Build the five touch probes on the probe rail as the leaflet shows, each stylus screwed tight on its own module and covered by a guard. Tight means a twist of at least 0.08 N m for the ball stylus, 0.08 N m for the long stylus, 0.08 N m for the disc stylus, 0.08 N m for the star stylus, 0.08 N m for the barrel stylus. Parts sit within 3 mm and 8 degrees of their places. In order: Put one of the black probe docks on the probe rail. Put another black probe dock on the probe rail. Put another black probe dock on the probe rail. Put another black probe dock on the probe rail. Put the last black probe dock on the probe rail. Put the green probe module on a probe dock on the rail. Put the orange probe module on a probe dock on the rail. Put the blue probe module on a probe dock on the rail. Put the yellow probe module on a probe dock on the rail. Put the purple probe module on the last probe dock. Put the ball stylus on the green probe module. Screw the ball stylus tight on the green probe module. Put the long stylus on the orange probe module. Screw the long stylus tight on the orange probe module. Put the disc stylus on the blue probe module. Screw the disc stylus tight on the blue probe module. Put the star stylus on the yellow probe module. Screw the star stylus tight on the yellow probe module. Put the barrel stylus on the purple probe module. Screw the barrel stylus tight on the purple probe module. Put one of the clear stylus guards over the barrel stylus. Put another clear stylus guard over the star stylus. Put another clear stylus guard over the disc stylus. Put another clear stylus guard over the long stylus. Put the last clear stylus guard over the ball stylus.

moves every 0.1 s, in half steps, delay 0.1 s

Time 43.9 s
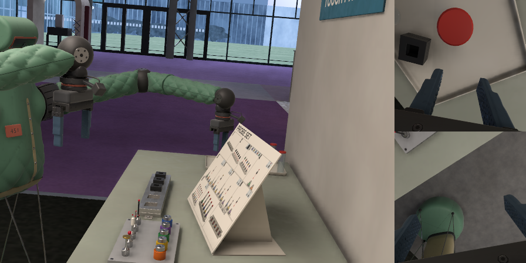C510 R426570565500600500466500406110e319550508 L535615779500600499436499423046e438556860

L549500543
L531498526500502497500
L517496512
hold
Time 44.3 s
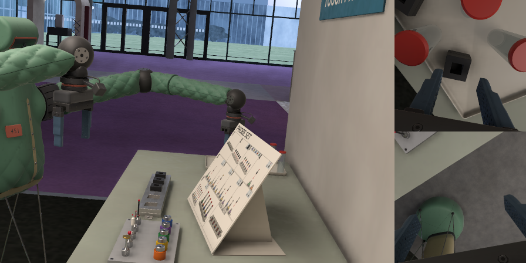C510 R426570565500600500466500406110e319550508 L546617788500600500433499425046e440555858

hold
hold
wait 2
L498496497
hold
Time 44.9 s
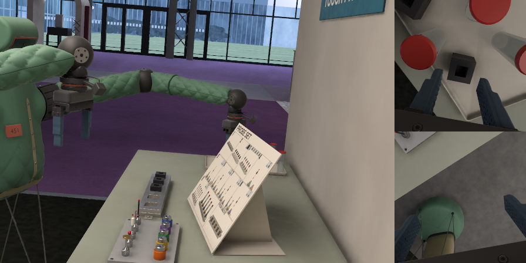C510 R426570565500600500466500406110e319550508 L547617789501600500433500426046e440555858

L498494497
hold
hold
L497510500
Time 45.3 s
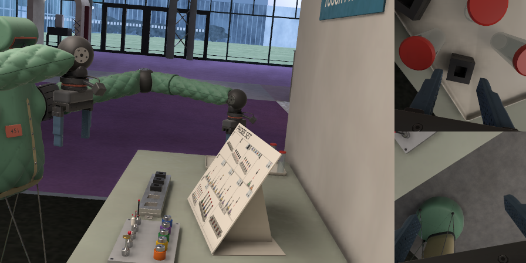C510 R426570565500600500466500406110e319550508 L547617788501600500433500426046e440555857

L498526497501502502500
L498538497
L499536498
L496526501
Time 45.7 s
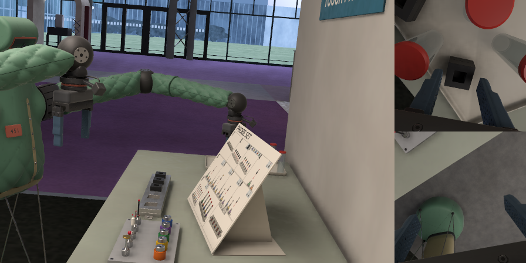C510 R426570565500600500466500406110e319550508 L547621788500600500433500426046e441556857

L497512500
hold
hold
L497496500500500500460
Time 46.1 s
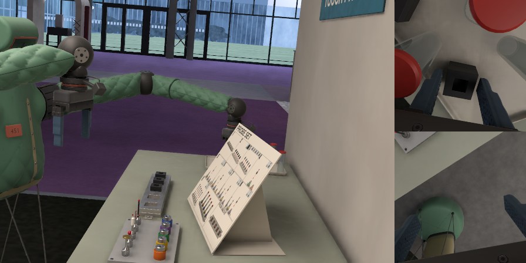C510 R426570565500600500466500406110e319550508 L547626788500600500433500426046e441558857

L497496500500500500460
L497496500500500500460
L497496500500500500490
L497494500500500500490
L497482500500500500490
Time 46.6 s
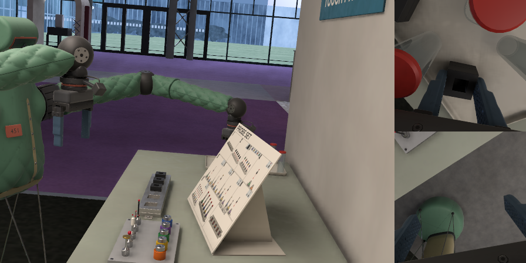C510 R426570565500600500466500406110e319550508 L547626788500600500433500426035e441558857

L495470497e508486491
L487456487e507484492
L474450474502498499500e505486493
L454454455e500488497
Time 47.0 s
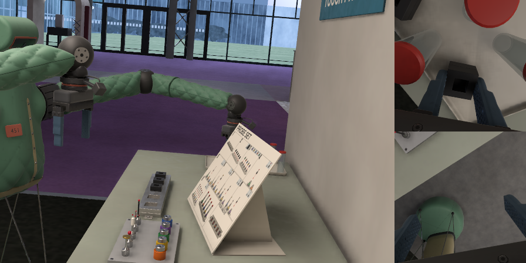C510 R426570565500600500466500406110e319550507 L547621787500600500433500426035e441556857

L435460434500496500500e500488497
L426468420500494500500e505488493
L426474416498492501500e510488490
L426478410498492501500e518482481
